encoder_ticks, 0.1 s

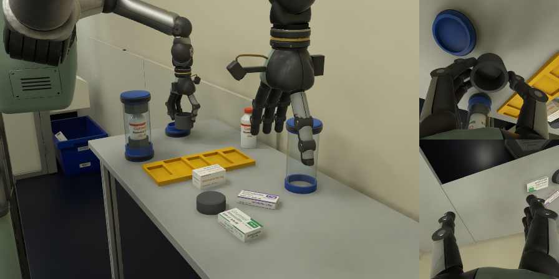R joints -15 123 12 102 -78 30 23, 442 -505 326, 0 0 -100, 0 100 0, 126, tips 0 -75 145, 23 74 147, 0 74 147, -23 74 147. L joints 103 62 -122 100 -69 3 -109, 489 405 101, 0 0 -100, 56 -83 0, 61, tips 0 41 145, 23 -30 146, 0 -38 147, -23 -33 146. Torso joints 829. Base. Camera 129 -1132 574, 27 90 -34, 96 -29 -1
1880,3443,2190,3207,1160,2386,2308,126,0,-75,145,23,74,147,0,74,147,-23,74,147,3221,2758,665,3190,1258,2077,807,61,0,41,145,23,-30,146,0,-38,147,-23,-33,146,829,0,0,2048

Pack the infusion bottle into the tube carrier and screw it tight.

1877,3441,2190,3207,1162,2384,2310,126,0,-75,145,23,74,147,0,74,147,-23,74,147,3236,2804,642,3133,1262,2090,776,47,0,26,142,23,-25,145,0,-26,145,-23,-24,145,831,0,0,2048
